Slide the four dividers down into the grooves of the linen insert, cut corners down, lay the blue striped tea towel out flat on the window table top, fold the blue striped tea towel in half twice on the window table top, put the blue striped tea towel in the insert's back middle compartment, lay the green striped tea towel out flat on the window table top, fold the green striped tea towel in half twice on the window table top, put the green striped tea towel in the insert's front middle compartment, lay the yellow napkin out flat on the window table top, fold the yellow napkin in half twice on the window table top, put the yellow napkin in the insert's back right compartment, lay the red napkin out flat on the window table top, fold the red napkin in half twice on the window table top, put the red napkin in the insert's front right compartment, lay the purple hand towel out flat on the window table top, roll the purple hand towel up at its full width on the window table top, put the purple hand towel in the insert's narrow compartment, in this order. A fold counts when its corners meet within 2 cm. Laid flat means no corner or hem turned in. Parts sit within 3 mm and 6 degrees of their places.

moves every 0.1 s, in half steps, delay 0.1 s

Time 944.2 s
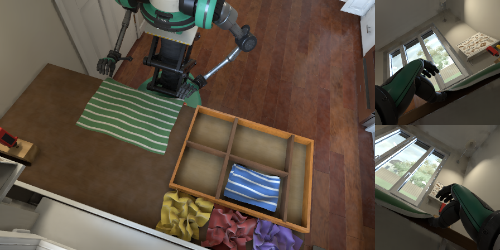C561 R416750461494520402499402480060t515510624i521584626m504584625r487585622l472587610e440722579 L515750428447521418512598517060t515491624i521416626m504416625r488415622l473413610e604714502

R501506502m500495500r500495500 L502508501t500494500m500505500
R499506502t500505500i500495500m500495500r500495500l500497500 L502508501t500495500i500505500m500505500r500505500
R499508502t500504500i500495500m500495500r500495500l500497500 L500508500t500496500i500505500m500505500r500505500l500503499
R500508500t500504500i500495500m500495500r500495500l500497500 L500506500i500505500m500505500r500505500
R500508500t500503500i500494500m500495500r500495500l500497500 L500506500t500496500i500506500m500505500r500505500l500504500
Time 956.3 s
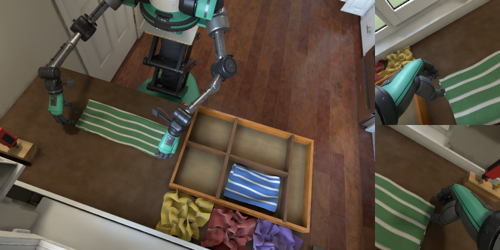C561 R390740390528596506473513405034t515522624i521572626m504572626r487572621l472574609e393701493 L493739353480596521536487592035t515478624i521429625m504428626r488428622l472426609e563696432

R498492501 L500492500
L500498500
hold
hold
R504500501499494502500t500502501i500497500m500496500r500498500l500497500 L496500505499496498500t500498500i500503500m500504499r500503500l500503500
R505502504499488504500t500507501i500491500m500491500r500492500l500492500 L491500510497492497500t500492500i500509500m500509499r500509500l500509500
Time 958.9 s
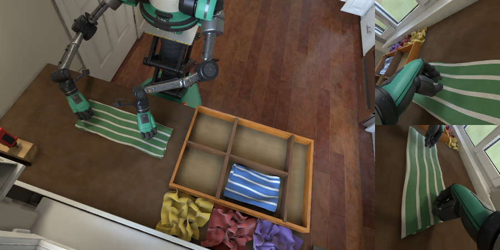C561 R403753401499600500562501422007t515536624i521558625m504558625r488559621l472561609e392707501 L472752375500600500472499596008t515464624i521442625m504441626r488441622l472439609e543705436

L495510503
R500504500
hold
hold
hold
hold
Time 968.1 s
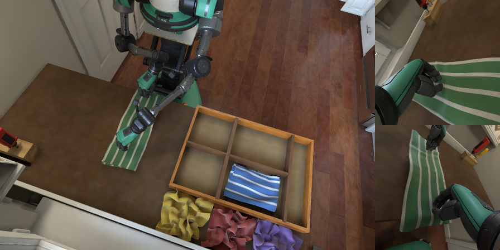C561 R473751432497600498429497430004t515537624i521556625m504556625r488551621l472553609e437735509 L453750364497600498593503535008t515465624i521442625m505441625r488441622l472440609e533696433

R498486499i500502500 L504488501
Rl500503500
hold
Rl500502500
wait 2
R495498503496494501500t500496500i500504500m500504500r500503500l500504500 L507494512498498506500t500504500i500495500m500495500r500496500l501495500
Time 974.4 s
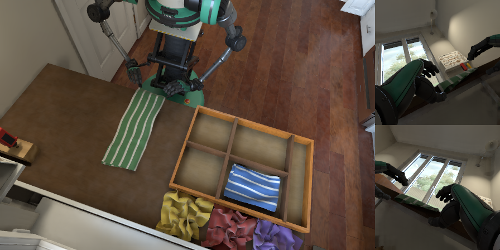C561 R460759454528520406506402481060t515509624i521584625m504584625r488585622l473587609e400718547 L498759442421520442517598512059t515490624i521416625m504416625r487415622l472413609e594728514

hold
hold
R499498498 L498500499
R500496494 L497502497
R499494489 L493504496
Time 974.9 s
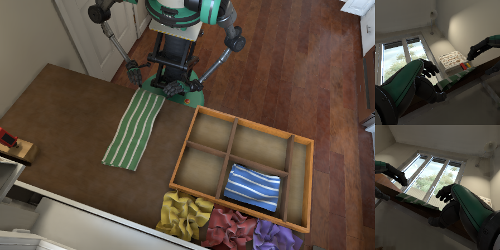C561 R460760454528520406506402480060t515509624i521584625m504584625r488585622l473587609e400718547 L498760442422521442517598512059t515490624i521416625m504416625r487415622l472413609e594728514

R500494485 L491506495
R501494484 L488506492
R501494484 L489506488
R502494484 L487504488
R504492485 L487502488
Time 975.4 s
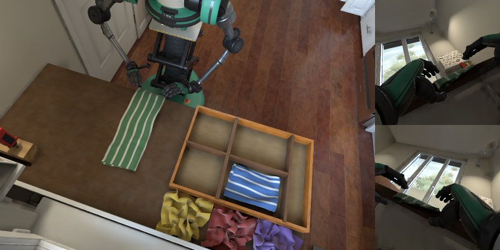C561 R460758450528520406506402481060t515509624i521584625m504584625r488585622l473587609e400718545 L495761440422521441517598512059t515490624i521416625m504416625r487415622l472413609e591729512

R504490485 L487502486
R504490485 L487500486
R506490487 L487498486
R505488489 L489496488
R502484492 L491492493
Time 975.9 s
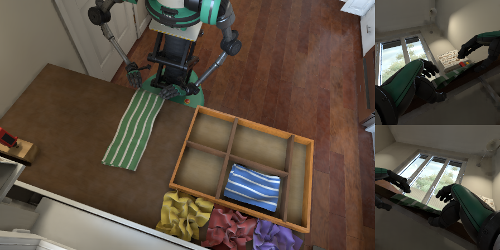C561 R461756446528520406506402480060t515509624i521584625m504584625r488585622l473587609e400719544 L492761436422521442517598512059t515490624i521416625m504416625r487415622l472413609e588731510

R501480496 L496486499
R501478498500498500500 L499484502
R501478498 L501482502
R501478498500500500500 L501482502
R500480500 L501480504
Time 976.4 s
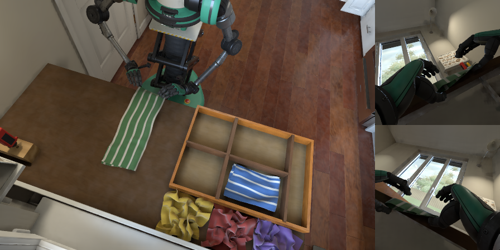C561 R462751445528520406506402480060t515509624i521584625m504584625r488585622l473587609e398717544 L491758436422521442517598512059t515490624i521416625m504416625r487415622l472413609e589731510

R498480499 L501480504
R498482499 L501480504
R499488498 L503480505
R497494495 L503480505
R498496493 L501480502
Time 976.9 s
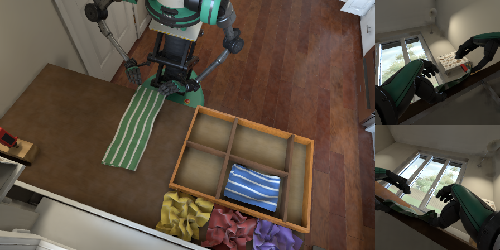C561 R461747445528521406506402480060t515509624i521584625m504584625r488585622l473587609e397715545 L491753437422521442517598512059t515490624i521416625m504416625r487415622l472413609e591729512

L500484500
R499498498 L500490500
R499498498 L499492502
hold
hold
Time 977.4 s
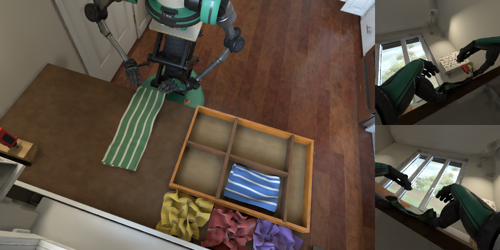C561 R461746444528521406506402480060t515509624i521584625m504584625r488585622l473587609e396715544 L491750437422521442517598512059t515490624i521416625m504416625r487415622l472413609e593728513

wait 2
R502502501t500507500i500495500m500495500r500495500l500495500 L500502500t500494500i500505500m500505500r500505500l500505500
R502506501 L502506501
R500508500t500506500i500495500m500495500r500495500l500495500 L502508501t500495500i500505500m500505500r500505500l500504500
R499508502t500504500i500495500m500495500r500495500l500495500 L502508501499500502500t500496500i500505500m500505500r500505500l500504500
R499508502t500504500i500495500m500495500r500495500l500495500 L502508501t500496500i500505500m500505500r500505500l500504500
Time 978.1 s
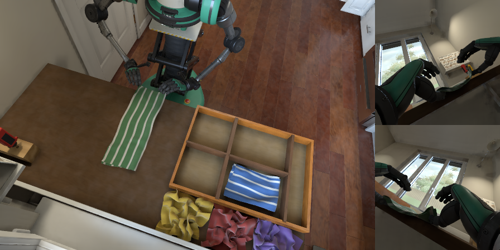C561 R461747444528521406506402480049t515515624i521579625m504579625r488580622l473582609e397715544 L491751437422521442517598512049t515485624i521421625m504421625r488420622l473418609e592729513

R501508502i500495500m500495500r500495500l500495500 L502508501i500505500m500505500r500506500l500504500
R500508500t499504500i500495500m500495500r500495500l500495500 L502506501t500497500i500505500m500505500r500506500l500504500
R500508500t499504500i500495500m500496500r500495500l500495500 L502506501t500496500i500505500m500505500r500506500l500504500
R499508502t500504500i500495500m500496500r500495500l500495500 L500508500i500505500m500505500r500506500l500504500
R499508502t500504500i500495500m500496500r500495500l500495500 L500508500t500496500i500505500m500505500r500506500l500504500
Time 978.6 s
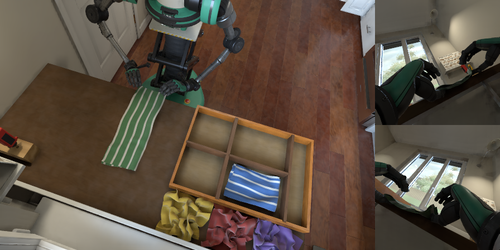C561 R461750444528521406506402480035t515521624i521571625m504571625r488572622l473573609e398716544 L492753437421520441516598512036t515480624i521429625m504429625r488429622l472425609e592729512

R499508502t500504500i500495500m500496500r500495500l500495500 L499508502t500496500i500505500m500505500r500506500l500505500
R499508502t500505500i500495500m500496500r500495500l500495500 L499508502t500496500i500505500m500505500r500506500l500505500
R499508502t500505500i500495500m500496500r500495500l500495500 L501508502t500496500i500505500m500505500r500506499l500505500
R499508502t500505500i500495500m500496500r500495500l500495500 L502508501t500496500i500505500m500505500r500506499l500505500
R501508502t500505500i500495500m500496500r500495500l500495500 L502508501t500496500i500505500m500505500r500506500l500506500
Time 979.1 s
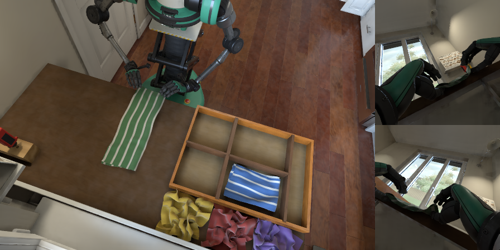C561 R461752444528520406506402480021t515528624i521563625m504565625r488564622l472565609e398717543 L492755438421520441516598512022t515474624i521437625m504437625r488439622l472432609e591730512

R502508501t500504500i500495500m500495500r500495500l500495500 L502508501t500496500i500505500m500505500l500506500
R500504500t500505500i500495500m500495500r500495500l500495500 Lt500495500i500506500m500505500r500505500l500506500
Rt500504500i500495500m500495500r500495500l500495500 Lt500495500i500506500m500505500r500506500l500506500
Rt500504500i500494500m500495500r500495500l500495500 Lt500495500i500506500m500505500r500505500l500506500
Rt500505500i500494500m500495500r500495500l500495500 Lt500495500i500506499m500505500r500505500l501506500
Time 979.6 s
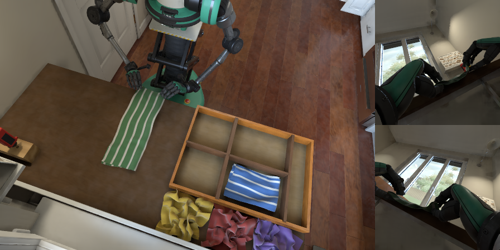C561 R461753445528521406506402480006t515535624i521555626m504558625r488556622l472557609e399717543 L492757438421520441516598512007t515468624i521445626m504445625r487447622l472442610e590730512

Rt500505500i500494499m500495500r500495500l500495500 Lt500495500i500506499m500505500r500504500l501506500
Rt500506500i500494498m500495500r500495500l501495500 Lt500495500i500505499m500505500l500506500
Rt500508499m500495500r500496500 Lt500493500
Rt500504499i500497499m500494500 Lt500496499i500503499m500502499
Rt501515495i499492497m501497498 Lt501484495i499508497m500506497
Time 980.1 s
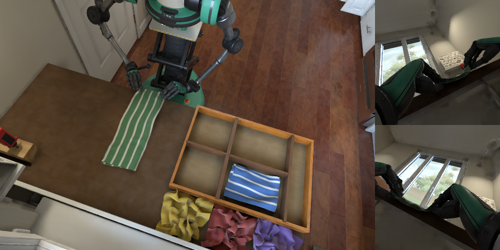C561 R461753445528521406506402480000t515537626i522551626m504551626r488548622l473549609e399717543 L492756438421520441516598512000t515465626i521450626m504450627r487453622l472451610e590730512

Rt503527490i498486495m501494496 Lt502473489i498514494m501509495
Rt504535484i497481492m501493495 Lt504466485i498518492m501511494
hold
hold
Rm500491496
